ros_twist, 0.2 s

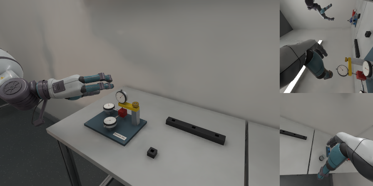R 654 -273 297, 0 0 -100, 100 0 0, 119, tips 21 -13 152, 30 130 154, 6 130 155. L 552 245 201, 94 15 -29, -30 77 -56, 69, tips 22 -13 153, 30 -102 155, 6 -102 155. Camera 364 -251 439, 53 72 -45, 81 -59 0

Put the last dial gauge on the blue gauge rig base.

right_twist: {linear: {x: 0.000, y: 0.000, z: 0.000}, angular: {x: 0.00, y: 0.00, z: 0.00}}
right_gripper: {position: 0.119}
right_thumb: {thumb_x: 0.000, thumb_y: 0.000, thumb_z: 0.000}
right_index: {index_x: 0.000, index_y: 0.000, index_z: 0.000}
right_middle: {middle_x: 0.000, middle_y: 0.000, middle_z: 0.000}
left_twist: {linear: {x: -0.004, y: -0.004, z: 0.008}, angular: {x: 0.00, y: 0.00, z: 0.00}}
left_gripper: {position: 0.069}
left_thumb: {thumb_x: 0.000, thumb_y: 0.000, thumb_z: 0.000}
left_index: {index_x: 0.000, index_y: 0.000, index_z: 0.000}
left_middle: {middle_x: 0.000, middle_y: 0.000, middle_z: 0.000}
